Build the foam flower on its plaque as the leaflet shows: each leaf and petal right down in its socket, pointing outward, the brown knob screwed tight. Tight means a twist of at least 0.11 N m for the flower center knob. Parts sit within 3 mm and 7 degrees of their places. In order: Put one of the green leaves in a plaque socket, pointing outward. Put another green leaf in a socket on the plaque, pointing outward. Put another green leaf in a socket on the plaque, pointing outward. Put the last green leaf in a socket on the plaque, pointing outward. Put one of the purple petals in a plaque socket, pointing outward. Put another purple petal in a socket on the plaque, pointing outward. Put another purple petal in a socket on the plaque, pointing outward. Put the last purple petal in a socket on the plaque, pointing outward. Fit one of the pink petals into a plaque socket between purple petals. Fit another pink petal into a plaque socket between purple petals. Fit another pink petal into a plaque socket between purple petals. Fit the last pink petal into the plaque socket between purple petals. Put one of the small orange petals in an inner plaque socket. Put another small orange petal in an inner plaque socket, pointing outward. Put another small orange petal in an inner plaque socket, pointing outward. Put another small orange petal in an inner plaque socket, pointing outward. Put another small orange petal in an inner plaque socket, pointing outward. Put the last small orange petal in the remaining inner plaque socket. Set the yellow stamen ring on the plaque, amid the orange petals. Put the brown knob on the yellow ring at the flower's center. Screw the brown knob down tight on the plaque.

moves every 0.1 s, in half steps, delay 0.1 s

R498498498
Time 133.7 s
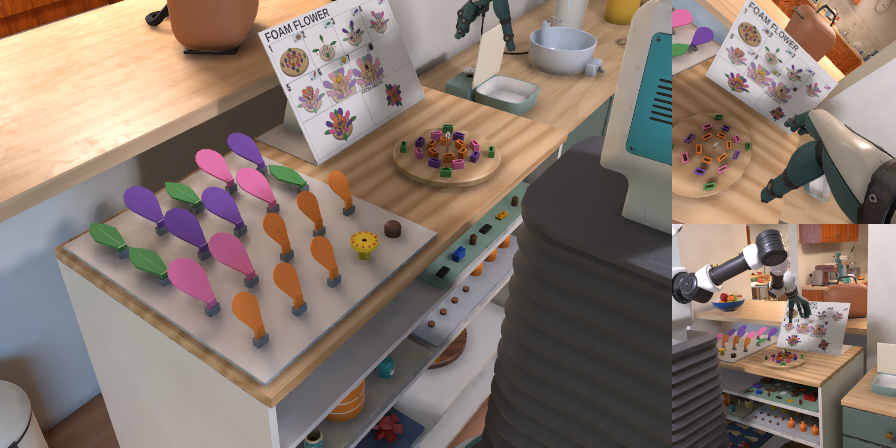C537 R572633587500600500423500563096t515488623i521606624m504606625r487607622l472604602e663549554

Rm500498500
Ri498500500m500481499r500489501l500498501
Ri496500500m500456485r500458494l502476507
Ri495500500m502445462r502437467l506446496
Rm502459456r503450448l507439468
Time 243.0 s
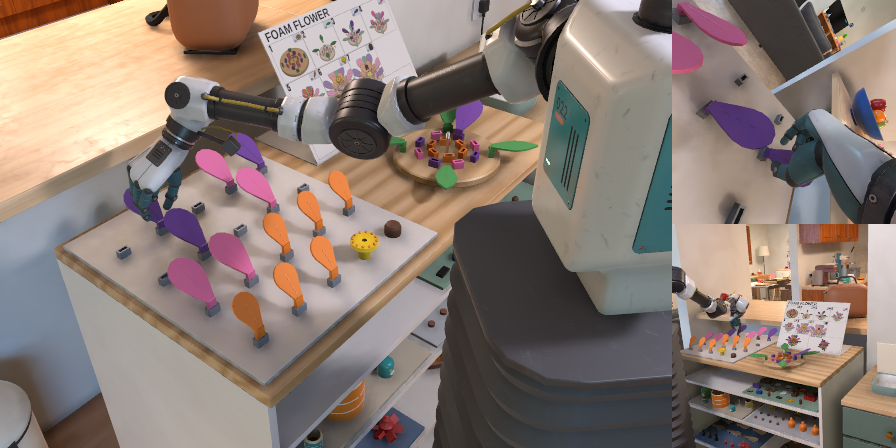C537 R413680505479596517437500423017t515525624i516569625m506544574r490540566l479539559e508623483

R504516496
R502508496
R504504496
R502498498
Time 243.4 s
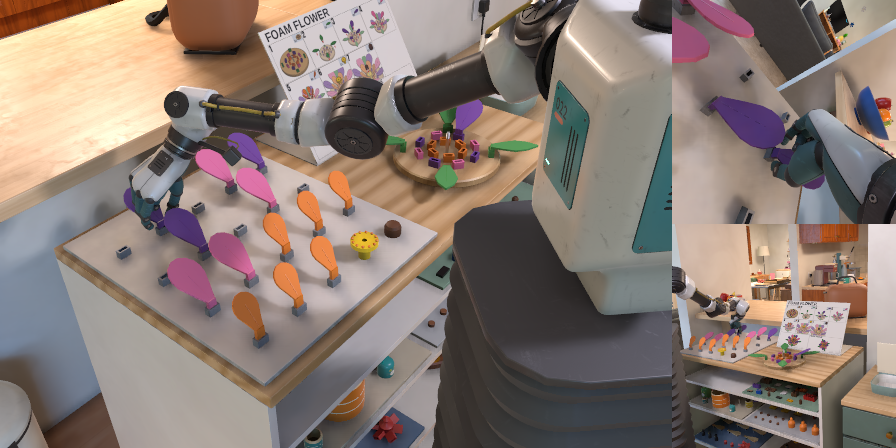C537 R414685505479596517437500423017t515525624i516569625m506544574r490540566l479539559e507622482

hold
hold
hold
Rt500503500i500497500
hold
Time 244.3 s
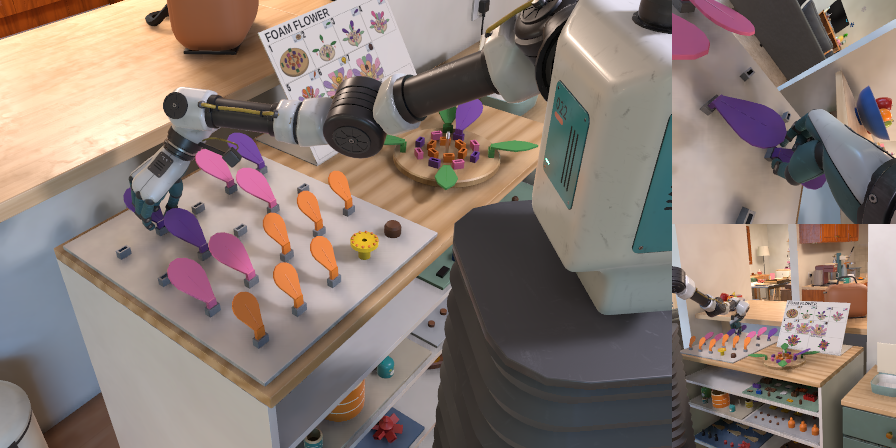C537 R413685505479596517437500423012t516528624i516565625m506544574r490540566l479539559e506622482

Rt500503500i500496500
Ri500496500
Rt499498500i500496500
Rt500501500i500498500
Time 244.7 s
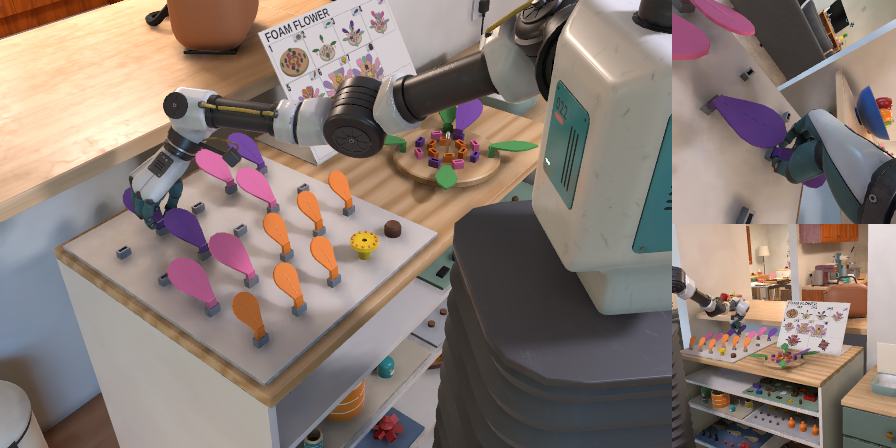C537 R413685505479596517437500423008t516530624i516561625m506544574r490540566l479539559e506622482

Rt500506499i501494498m500500498r500500499l500500499
Rt501510498i501494498m500500497r500500497l501500497
Rt500510498i501493498m500500497
Rm500500497r500500497l501501497
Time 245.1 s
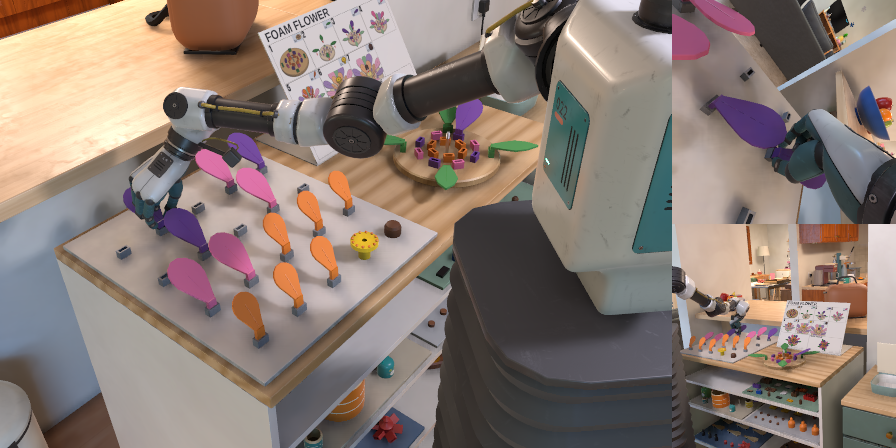C537 R413685505479596517437500423006t516530624i516559625m506544572r490540565l479539558e506622482

Ri501492498m500500497r500500497l501500497
Rm500500497l500500498
Rt500509497i501491497m500500497r500500497l500500498
Rt500510497m500500497l500500498
R504492498i501491497m500500497r500501497l500501498
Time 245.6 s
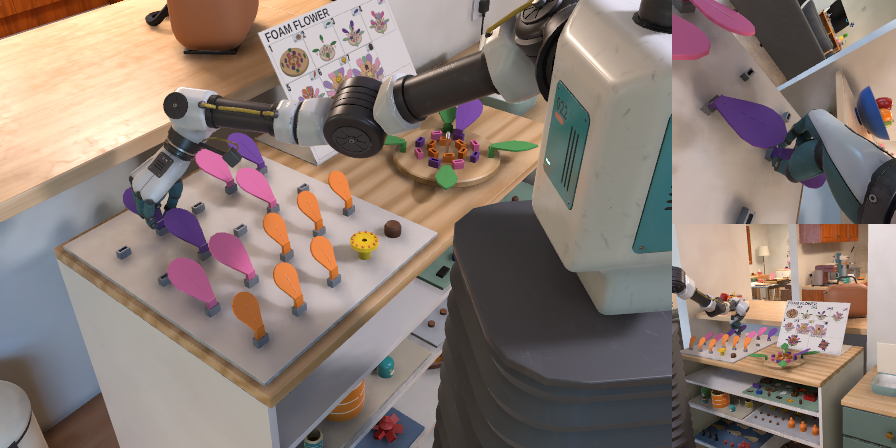C537 R413685505479596517437500423006t516531624i516559625m506544568r490540560l479539554e506622482

R504488498m500500497l500501498
R504484500t501511497i502490497m500500497
R504482500r499501499l500501499
R504476498i502489496m500501498r499501499
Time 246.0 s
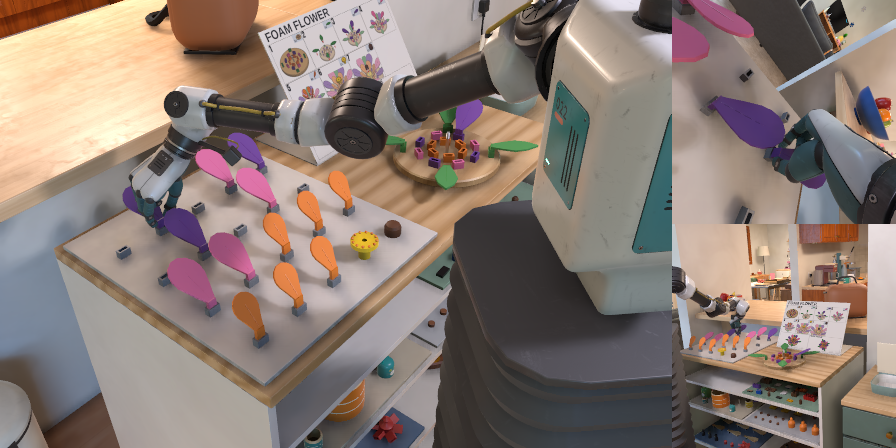C537 R414684505479596517437500423005t516531624i516559625m506544564r490541557l479540552e507623482

R504474496t500511497l500501499
R504472498r500501499
R504470498t501512496i501489496
R506464499r500501499
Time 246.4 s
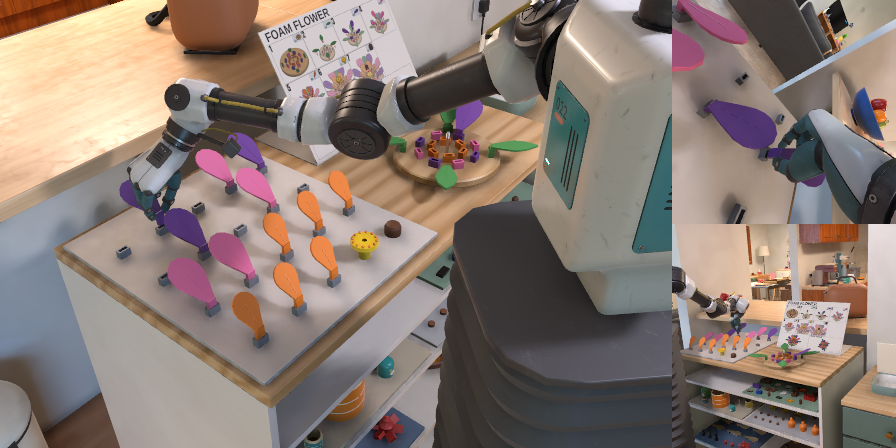C537 R413680505479596517437500423005t515532624i516559625m506545562r490542557l478541551e508623483

R508456497
R516446499500496500500
R526438504498490498500
R543440514496480496500t502513496i502488495
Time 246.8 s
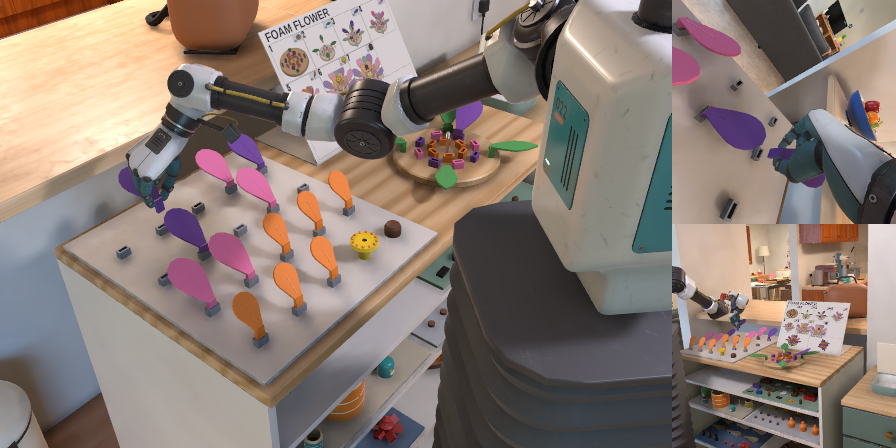C537 R415672505479596517437500422005t515532624i516559625m507545562r490543556l478542551e511625486

R557448519494470496500t502515496i502486495
R568462522494464496500t502517495i503484494
R572472522494462496500
R573480520492462495500
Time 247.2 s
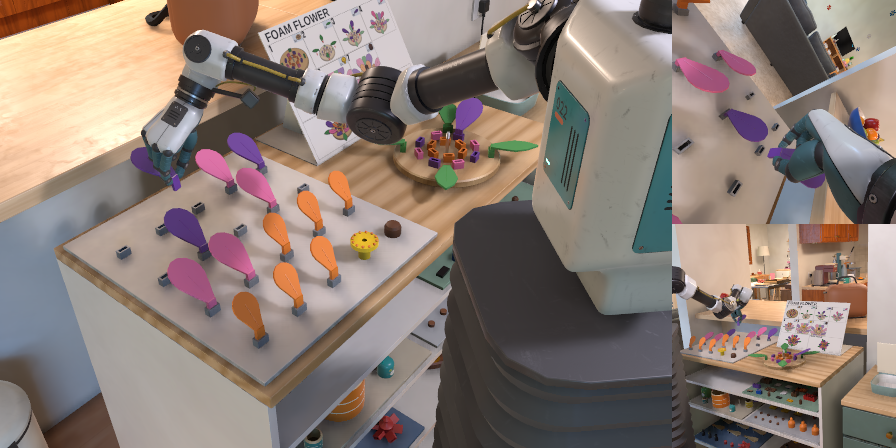C537 R425663508479597511452499412005t515533624i516559625m507545562r490543556l478542551e516623495

R571486520492464495500
R565490517492468497500
R559494515492472499500
R547494512492476499500
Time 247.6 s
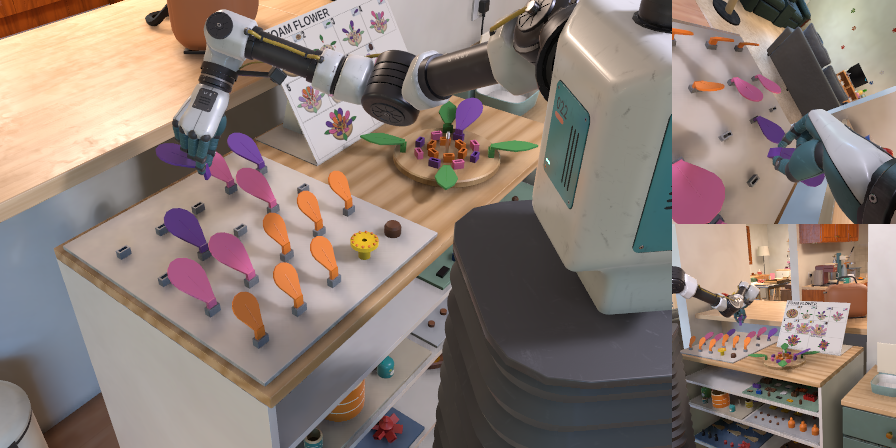C537 R438660512480598501475496403004t515533624i517559625m507545562r490543556l478542551e522620503

R539494509494482500500t502514496i502486495
R524494504496490500500t502508498i501491497
R512496499498496500500t501506498i500493498
hold
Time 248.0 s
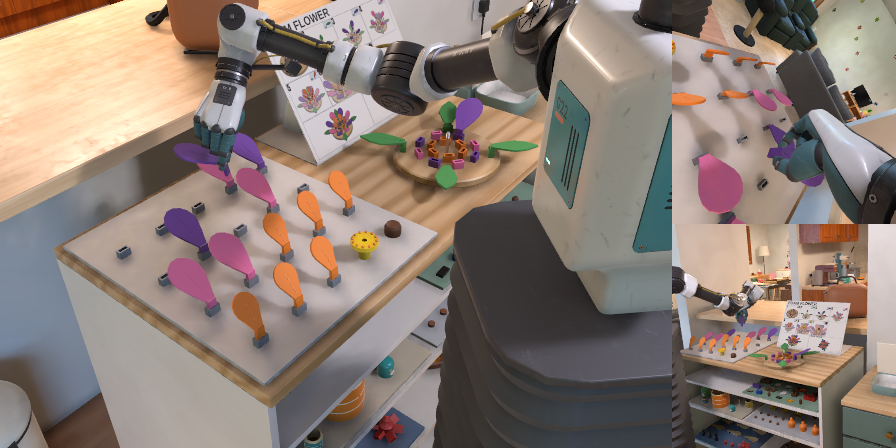C537 R445660514480598495487492401005t516532624i517559625m507545562r490543556l478542551e526618507

R502496498
hold
hold
B499499497
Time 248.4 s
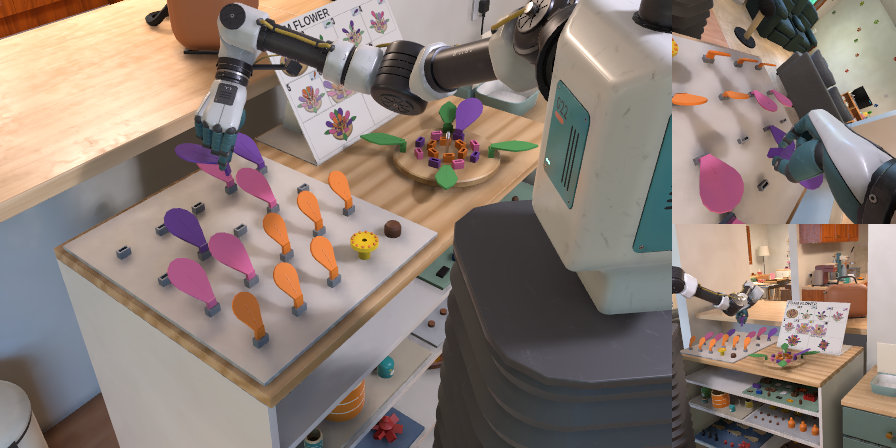C537 R446660514480598494488492401006t516532624i516559625m507545562r490543556l478542551e526618507

B498496487
B495492472
B492488458
B490484446
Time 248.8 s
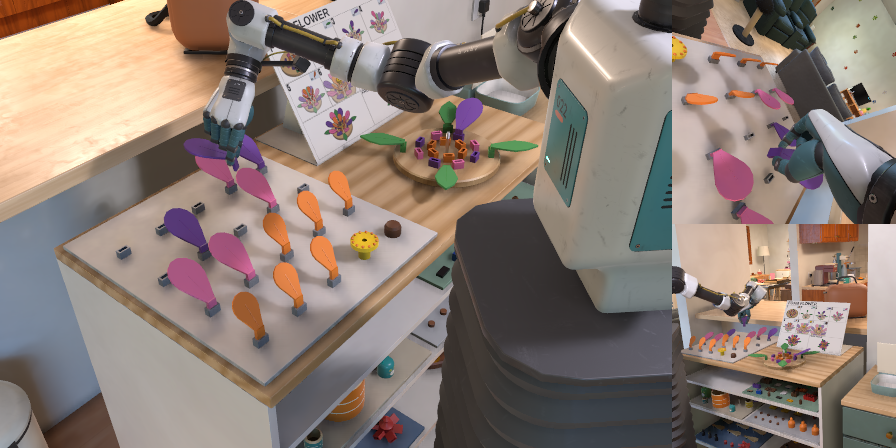C537 R449660518480598495485492401006t516532624i516559625m507545562r490543556l478542551e531618510

B488482436
B486481430
B486480426
B486480427
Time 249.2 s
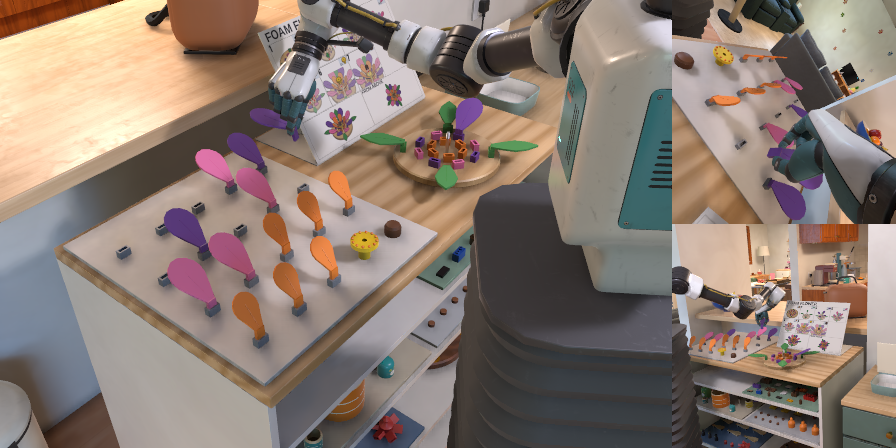C537 R479660550479598499466492406006t516532624i516559625m507545562r490543556l478542551e556617524

B487481431
B488482437
B490485448
B492488459
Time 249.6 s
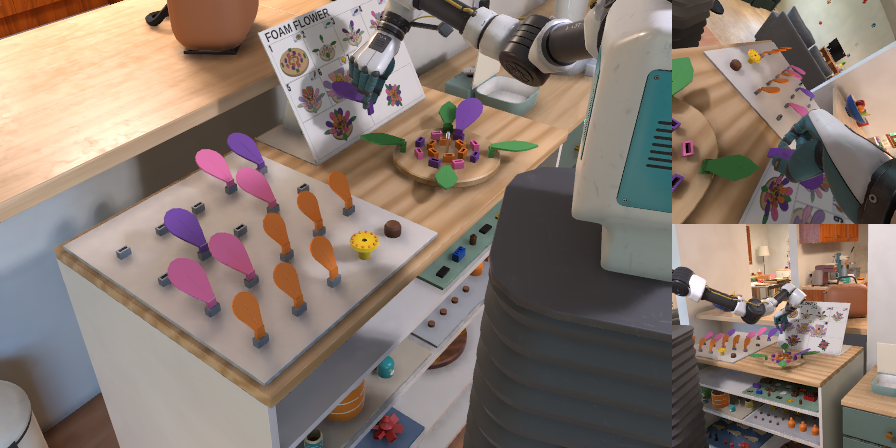C537 R517660575479598503448491415006t516532624i516559625m507545562r490543556l478542551e586618534

B495493473
B498497488
hold
hold
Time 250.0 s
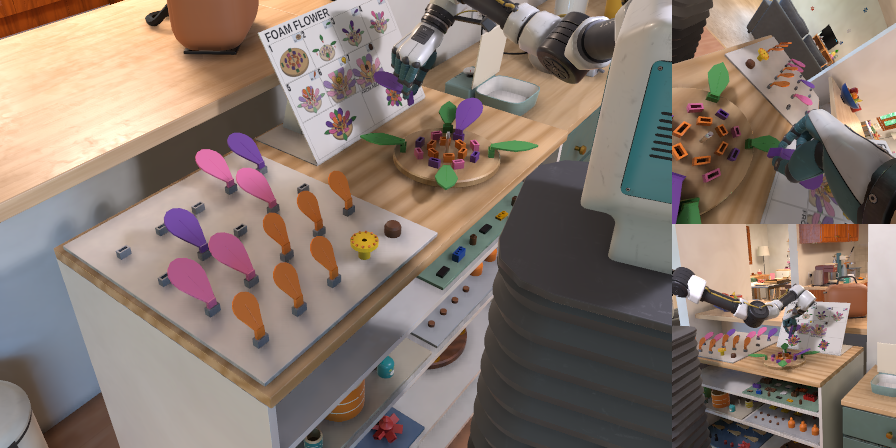C537 R535659582479598505440491420006t516532624i516559625m507545562r490543556l478542551e600618536

hold
hold
hold
hold
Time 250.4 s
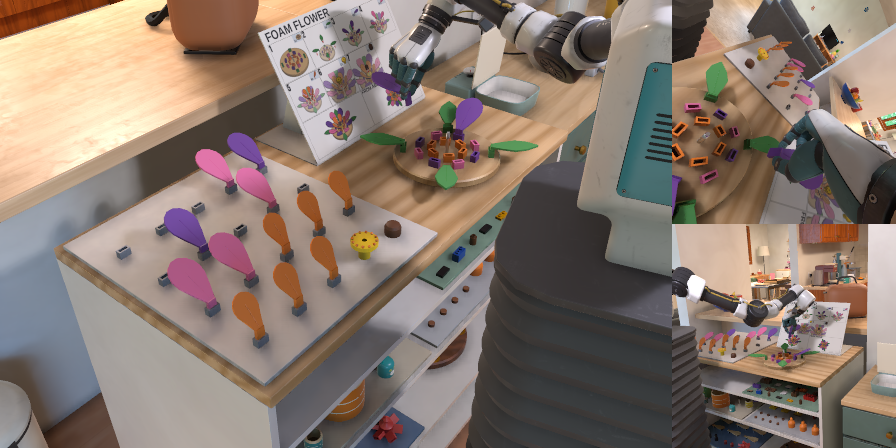C537 R534660582480598505441492420006t516532624i516559625m507545562r490543556l478542551e600618536

hold
hold
R507486491504496498500
R515474485510492497500
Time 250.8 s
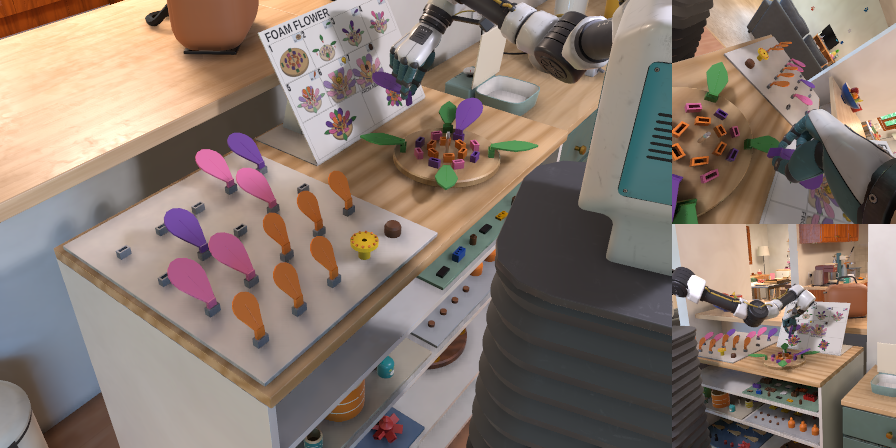C537 R534660582480598505441492420006t516532624i516559625m507545562r490543556l478542551e600618536

R522470482515490493500
R524480478517488491500
R522512478517488491500
R518544481513490493500
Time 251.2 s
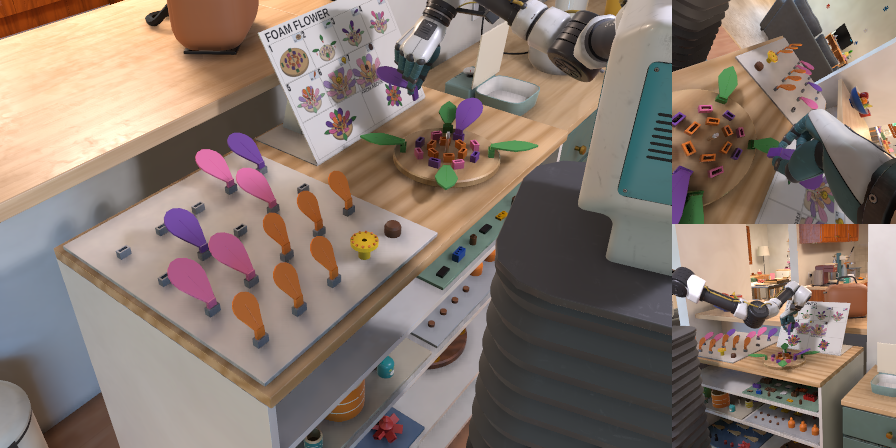C537 R538656580483598512446501416006t516532624i516559625m507545562r490543556l478542551e607617536

R511566487506494495500
R504568494
R500560498
R498548498
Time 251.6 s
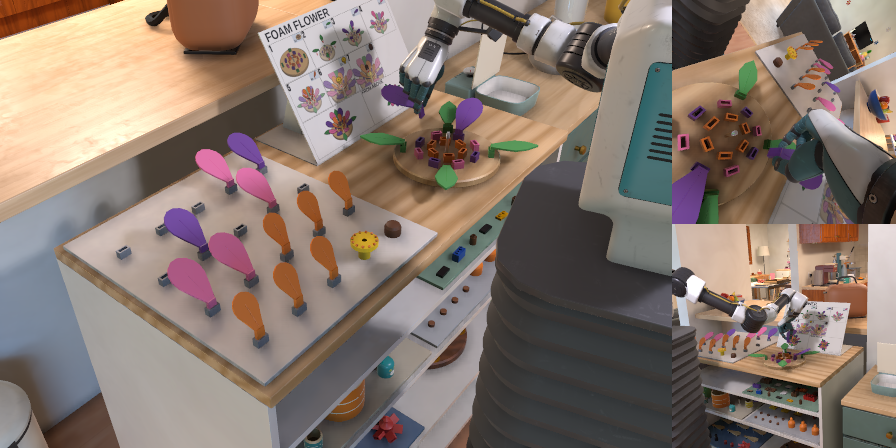C537 R540667578486598517450508414006t516532624i516559625m507545562r490543556l478542551e609622534

R500536498
R502524496
R502512496
hold
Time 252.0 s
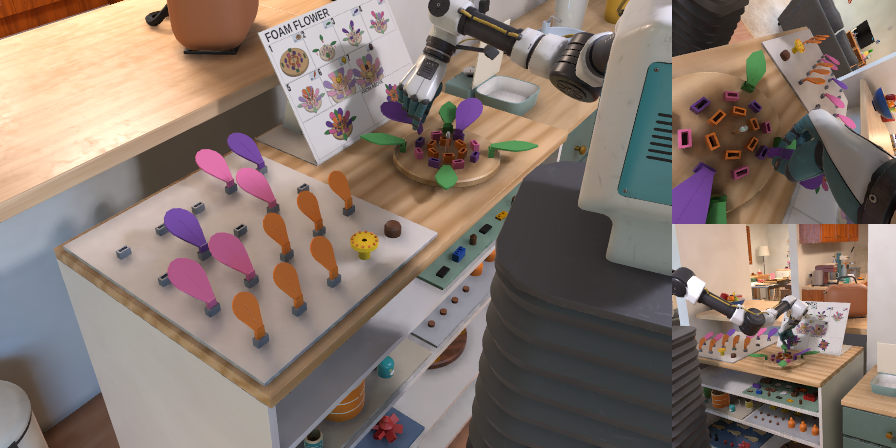C537 R540676578486598517450508414006t516532624i516559625m507545562r490543556l478542551e606625532

hold
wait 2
R500500498500496502500
R502504498498494504500t499507498
R502506498
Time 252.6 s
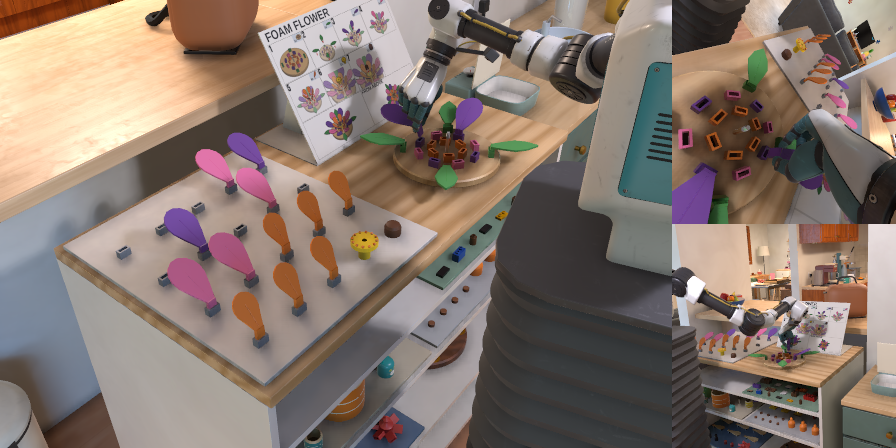C537 R540677578486597517451508413006t516532624i516559625m507545562r490543556l478542551e606626531

R502502498500498502500
R500500498
R500500498
R500500498502502504500
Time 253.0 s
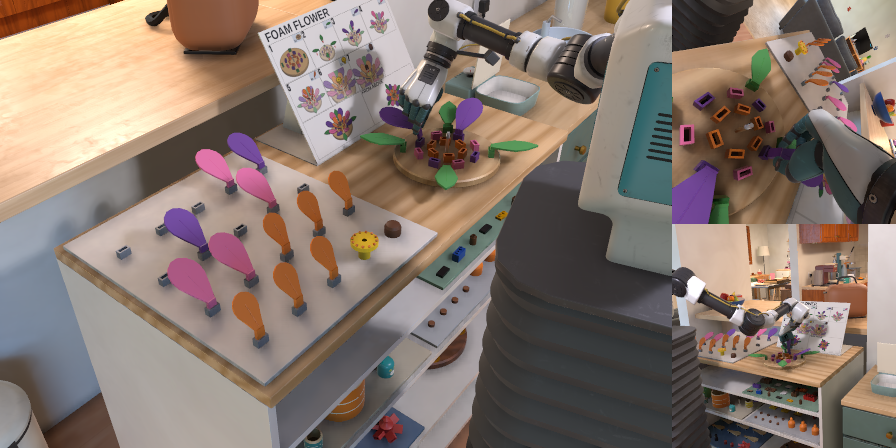C537 R540678578484597516453506412005t515532624i516559625m507545562r490543556l478542551e605626531

R502500496501502510500
R508500495502500518500
R510500495502500524500
R514500497502502528500
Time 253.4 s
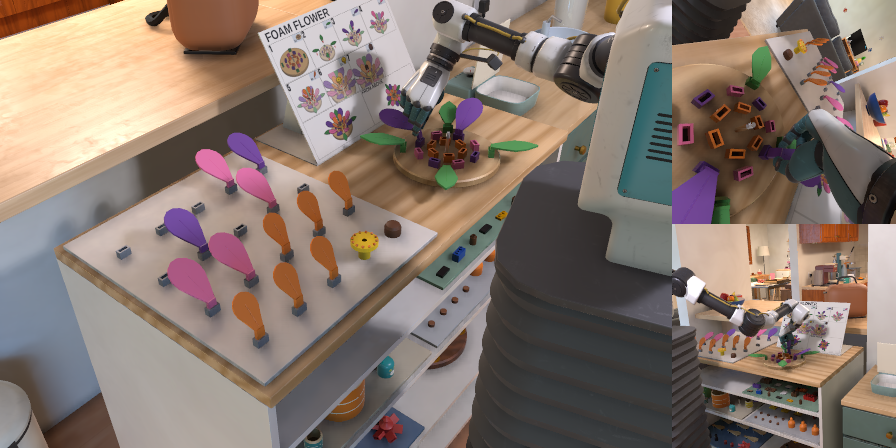C537 R540679578478596517452504413005t515532624i516559625m507545562r490543556l478542551e610625531

R512500497502502526500t502508498i502491497
R508500497503500516500t502510497i502489496
Rt502512496i502487495
R500498498500500502500t502514496i502486495
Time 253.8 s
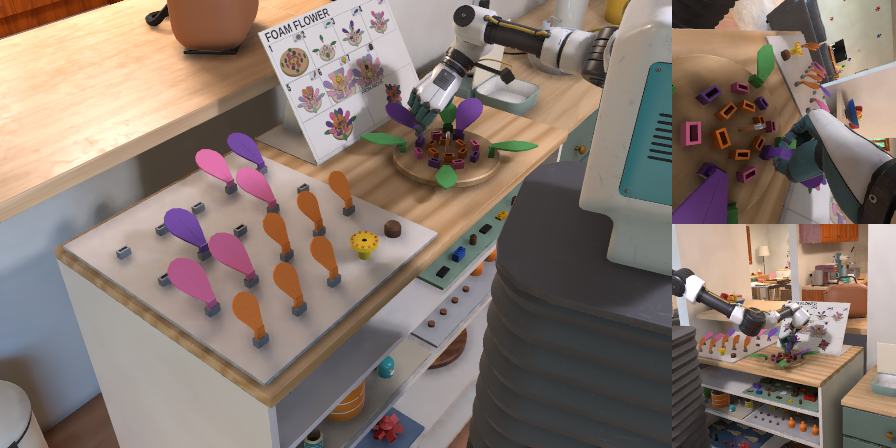C537 R542679578463591518451498413005t515532624i516559625m507545562r490543556l478542551e620622533

Rt502512497i502488496
Rt501506499i501493498
hold
hold
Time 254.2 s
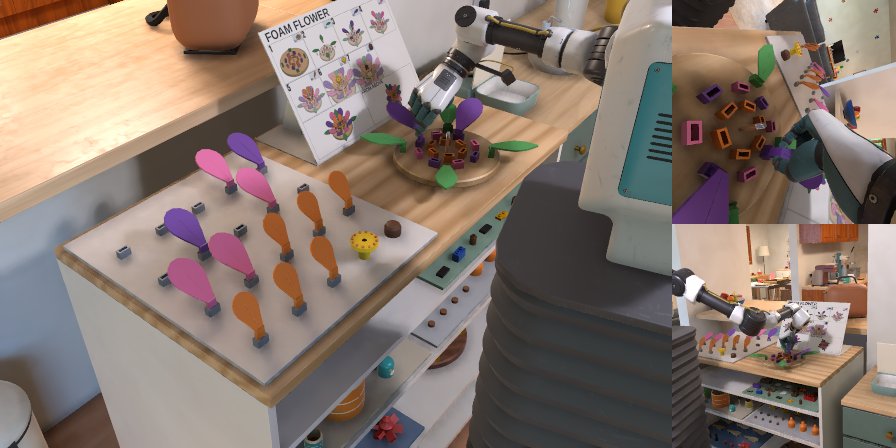C537 R542679578462591518451497413005t516533624i516559625m507545562r490543556l478542551e620622533

R500492498
R500488500500500498500
R496486500501500486500
R490486499500502474500
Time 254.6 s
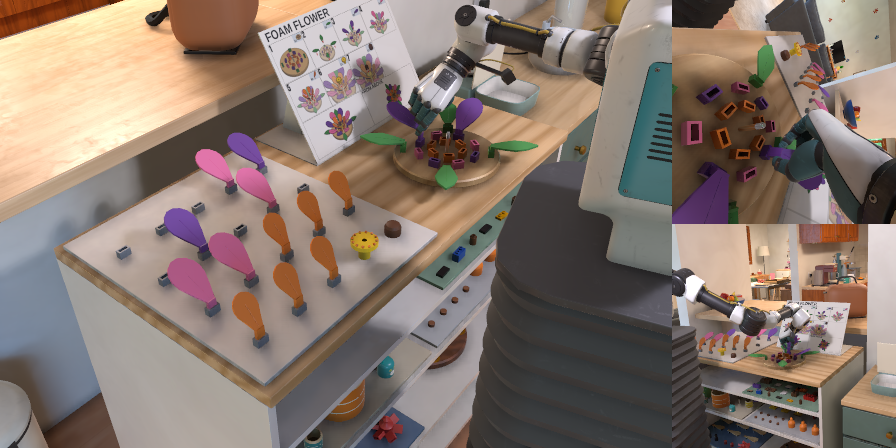C537 R542679578462591518451497413005t516532624i516559625m507545562r490543556l478542551e620622533

R484488497501504466500t500508498
R486490497501506466500i501493498
R490492497500504476500t501509497i502491497
Rt501507498i501493498
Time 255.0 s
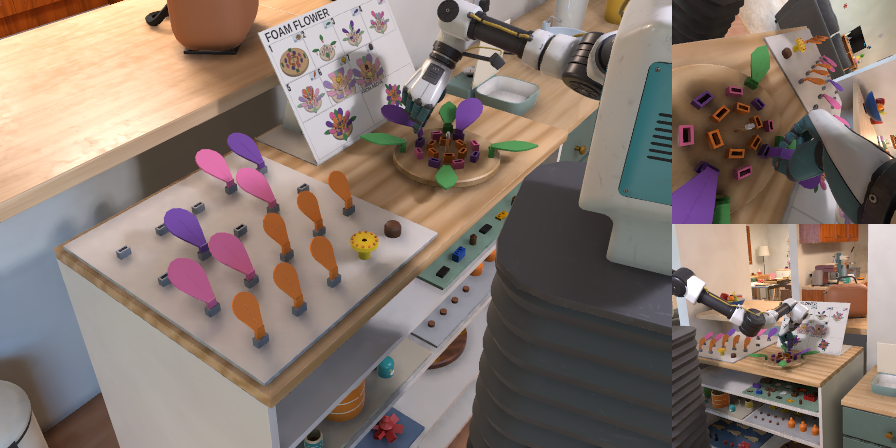C537 R540677578481596519449507414005t515532624i516559625m507545562r490543556l478542551e610625532

hold
hold
hold
hold
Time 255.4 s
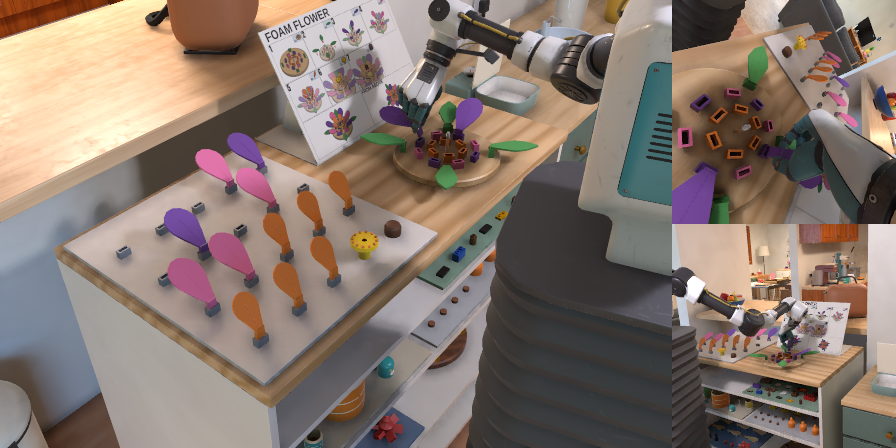C537 R540677578486597519449509414005t515532624i516559625m507545562r490543556l478542551e607626531

R502498494505502506500
R503502492509502511500
R505502492
R500500496
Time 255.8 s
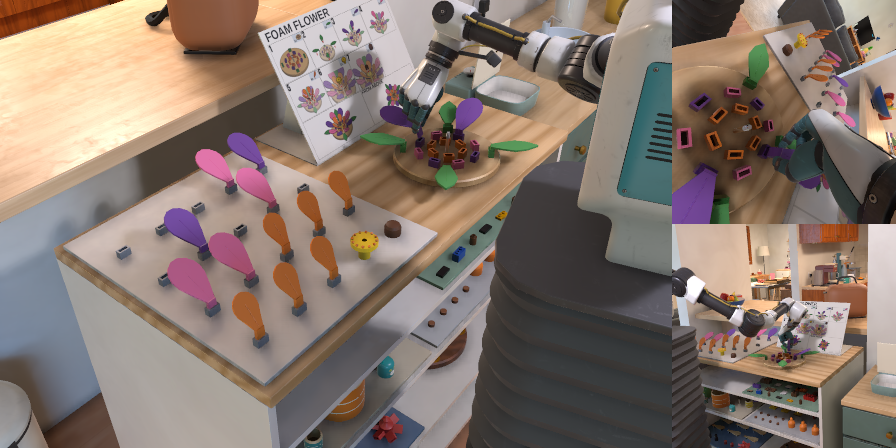C537 R540678578483596522448510415005t515532624i516559625m507545562r490543556l478542551e611626531

R498500496
R496502496500500502500
R500502496500500506500
R502502496501500512500
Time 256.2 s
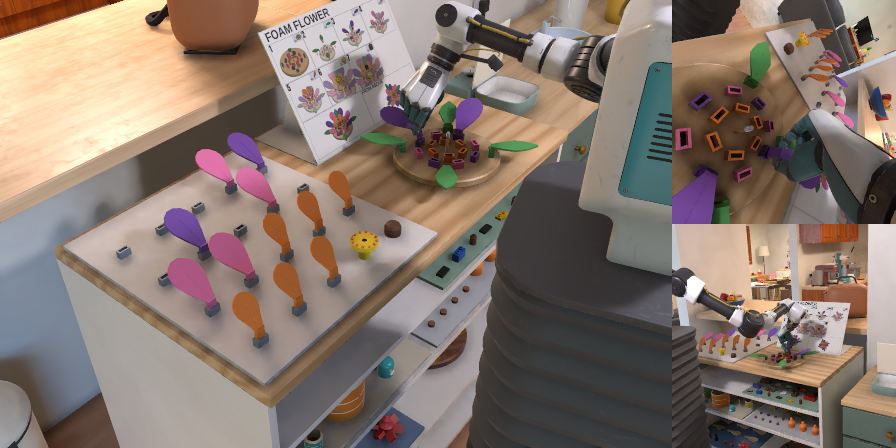C537 R540678578481596523448510415005t515532624i516559625m507545562r490543556l478542551e612626531

R508500497502502518500
R510500495502502522500
R512502495502502526500t501508498i501492498
R510500497502500526500t501507498i501493498
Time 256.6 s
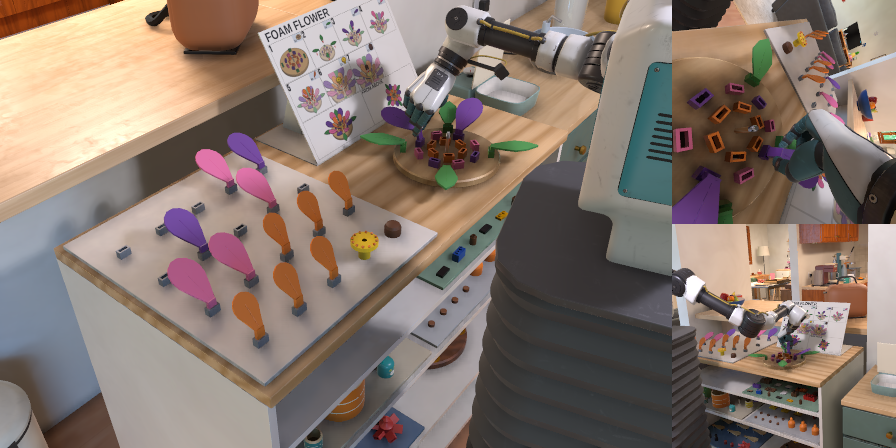C537 R540679578473593524446506416005t515532624i516559625m507545562r490543556l478542551e620623532

R508500499503500516500
hold
R500496498500500502500
hold
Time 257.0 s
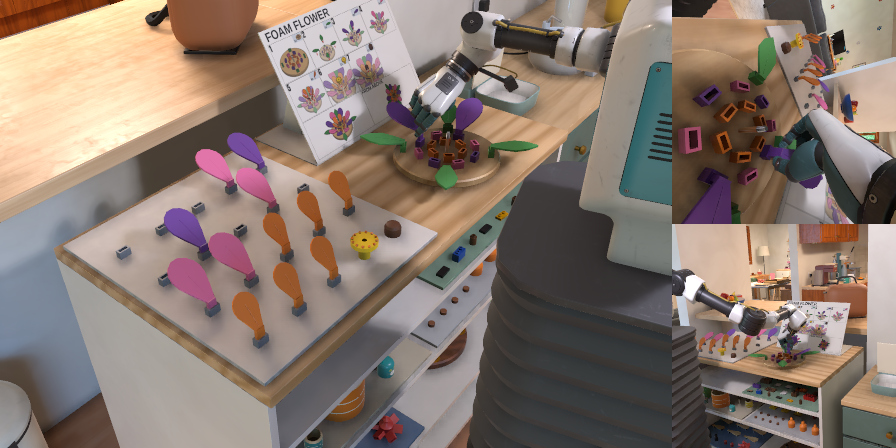C537 R542680577461588525446500416005t515532624i516559625m507545562r490543556l478542551e626620532

hold
hold
hold
R500498496
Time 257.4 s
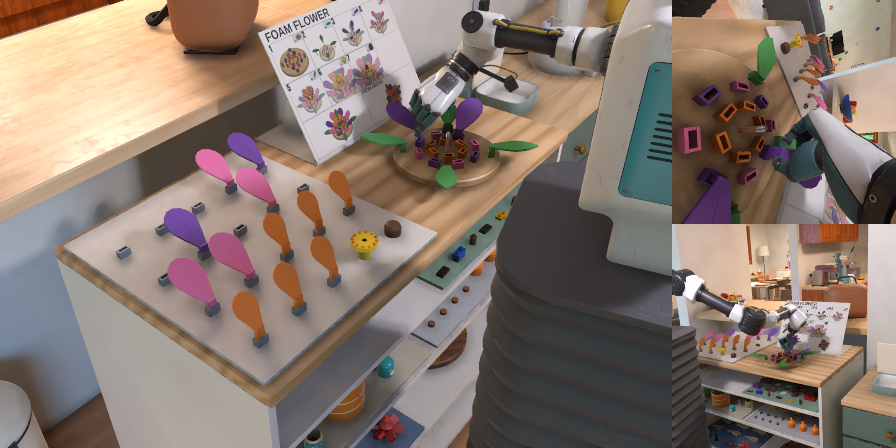C537 R542680578460588525446499416005t515532624i516559625m507545562r490543556l478542551e626620532

R500500496
hold
hold
hold
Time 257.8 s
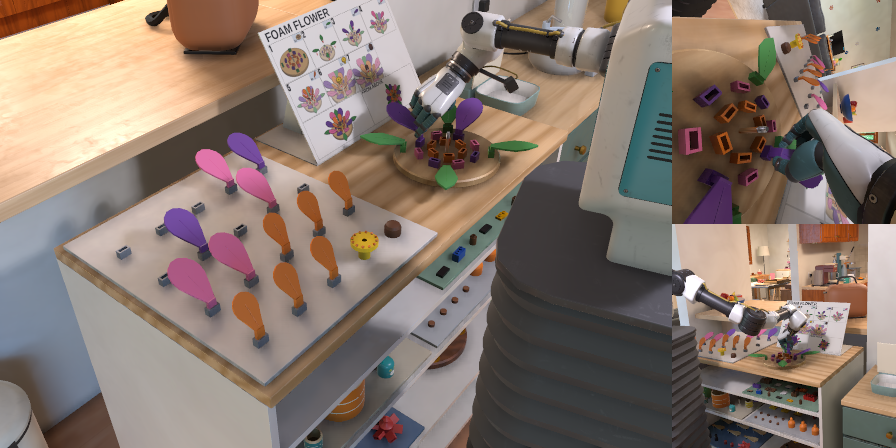C537 R542680577460588525446499416005t515532624i516559625m507545562r490543556l478542551e626620532

R500502502496496500500
R502506502492492499500
R500508500
R500508496
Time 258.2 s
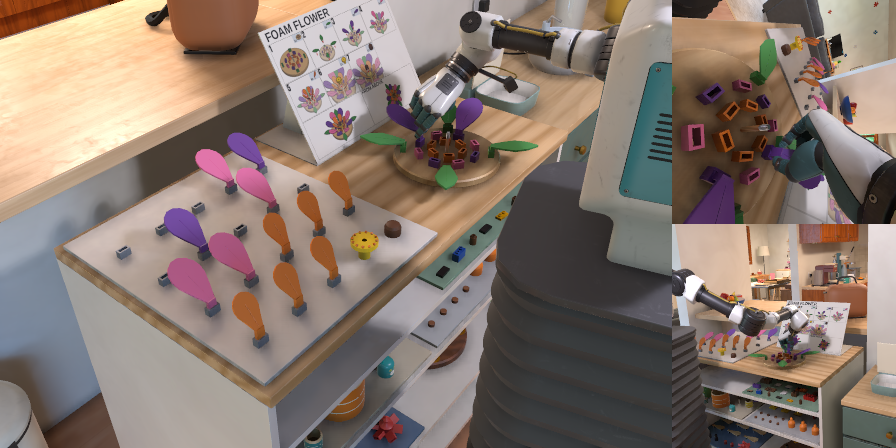C537 R542681578459589521448497415005t515532624i516559625m507545562r490543556l478542551e623621532

R500506496
R502504496
hold
hold
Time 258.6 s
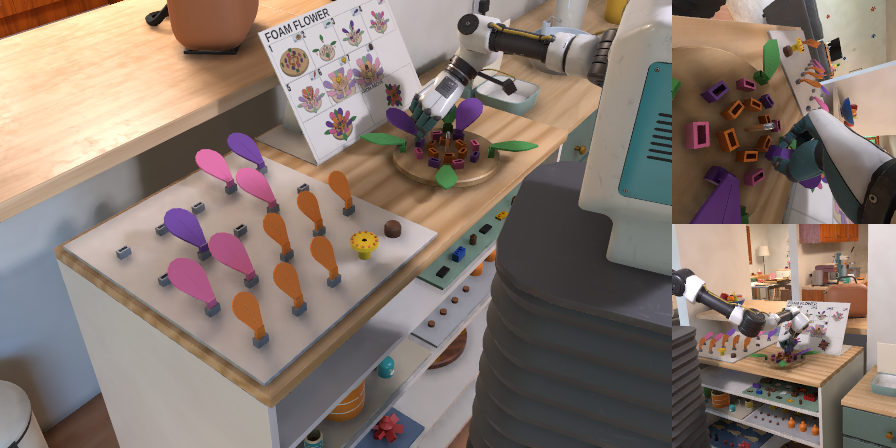C537 R542683578459589520449496414005t515532624i516559625m507545562r490543556l478542551e622623532

hold
R500498498t501503499i501496499
Rt500499500i500499500
Rt500498500i500502500
Rt500496500i499504500
Rt500493500i499508499m500500502r500499502l500499501
R500496498500498500500t500495500i499508499m500497504r500497503l501498505
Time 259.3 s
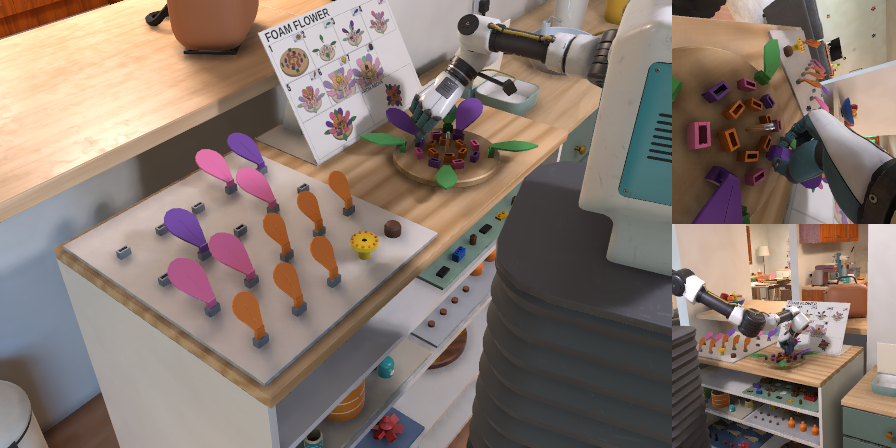C537 R542683578460589520449496414008t515531624i516561626m507545562r490543556l478542551e622623532

Ri500505500m500499505r500498506l500499504
R498496496500500500500m500499508r500499504l501498504
R502488496m500500503l500499504
R509476493i500499500m500500502r500500502l501499504
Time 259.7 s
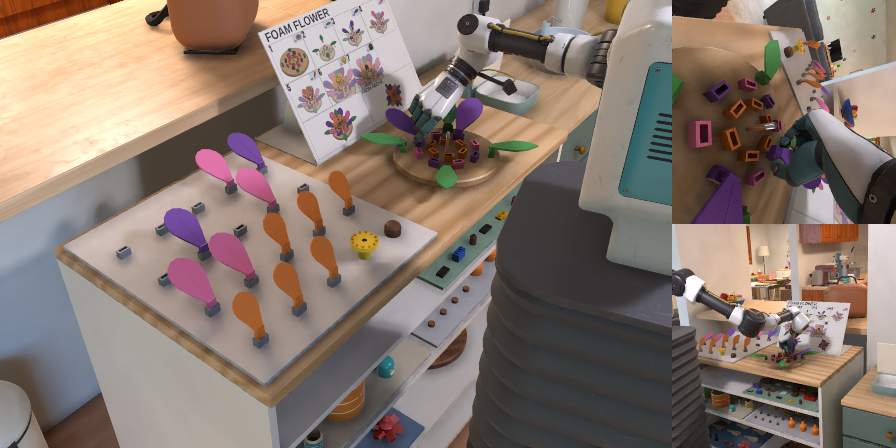C537 R542683578459589520449496414016t515525624i515569625m507543568r490540561l478540555e621623532

R515460491m500500502r500500502
R519450488m500500504r500500502
R519436488502500494500m500500502r500500502
R513422485505498486500m500500502r500500502
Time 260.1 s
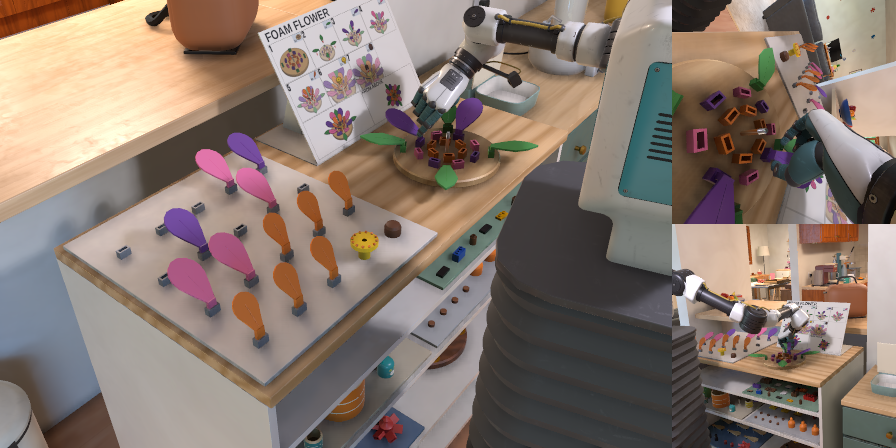C537 R544678577460589520449496414016t515525624i515569625m507543571r490540563l479539559e628617534

R491420489506506480500r500500502
R460434495506520478500
R436454503503534482500
R427472508499540490500
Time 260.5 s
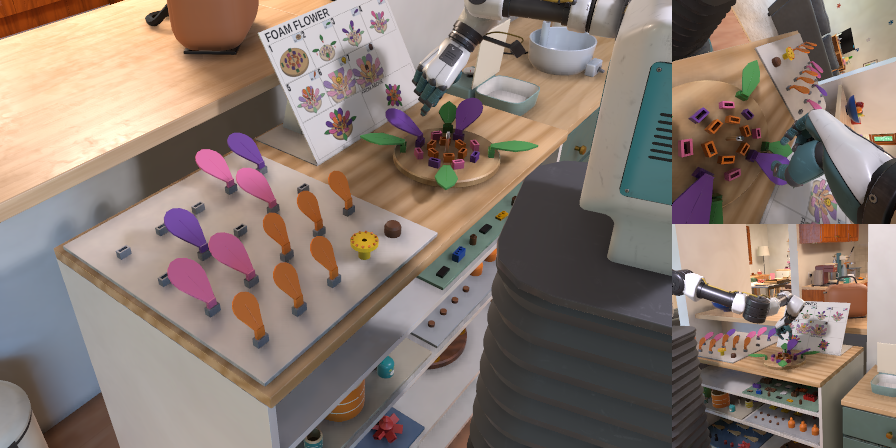C537 R544663575472593525445506417016t515525624i515569625m507543574r490540566l479539559e631608537

R433486510496538496500
R443494509496534502500
R451496508498530504500
R459496507498524504500
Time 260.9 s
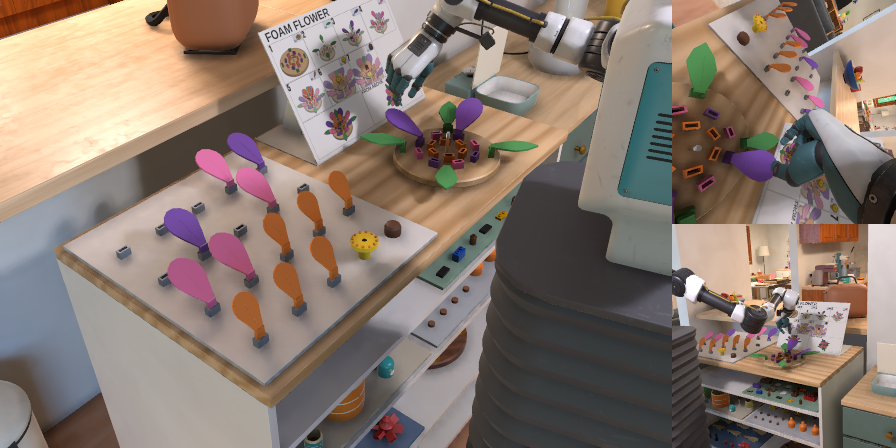C537 R531660577483594529426507433016t515525624i515569625m507543574r490540566l479539559e617621534

R471496506500518502500
R486498501500508502500
hold
hold
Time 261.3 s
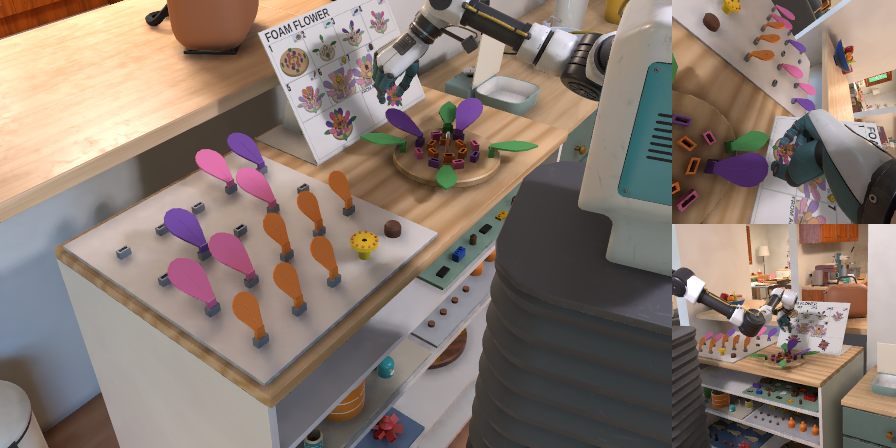C537 R525660579485594530418505443016t515525624i515569625m507543574r490540566l479539559e611625532

hold
hold
hold
R500496498 B500502503
B501507513
